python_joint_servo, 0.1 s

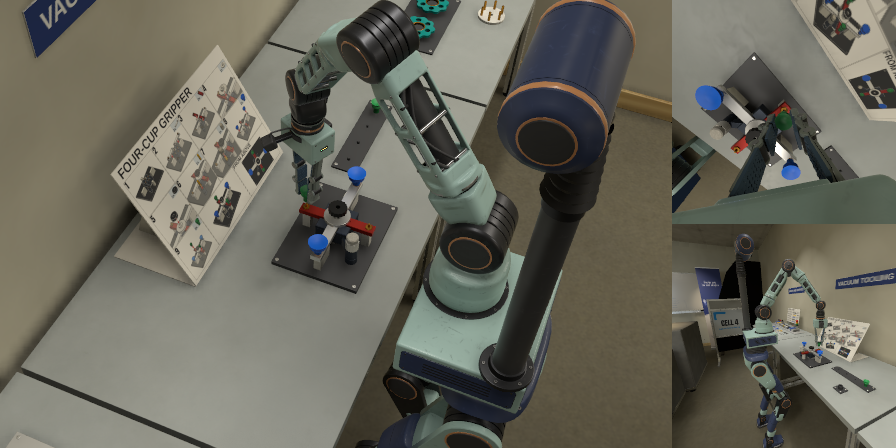R joints 0 30 -29 119 23 37 71, 409 -175 118, -1 -1 -100, 90 -43 0, 24. Torso joints 387. Base. Camera -70 937 1424, 23 -61 -76, -92 -39 4
arm.servo_j([-0.003, 0.521, -0.511, 2.075, 0.404, 0.644, 1.233])
arm.gripper.move(0.024)
torso.move(0.387)
base.move(0.000, 0.000, 0.000)

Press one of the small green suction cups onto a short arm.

arm.servo_j([-0.002, 0.523, -0.509, 2.076, 0.406, 0.642, 1.231])
arm.gripper.move(0.000)
